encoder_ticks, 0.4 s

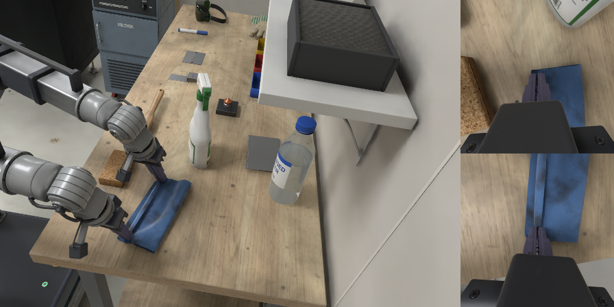R joints 8 68 68 19 -82 -90, 625 -176 21, 19 29 -94, 97 -18 14, 2. L joints -22 101 101 -20 -86 104, 655 11 21, 20 29 -94, 97 -18 15, 2. Torso joints 655. Camera 837 -596 714, -1 73 -68, 99 12 12
2139,68,68,2259,1118,1023,2,1796,101,101,1822,1072,3227,2,655

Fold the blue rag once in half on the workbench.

2138,69,69,2256,1108,1025,0,1795,102,102,1822,1061,3227,0,655
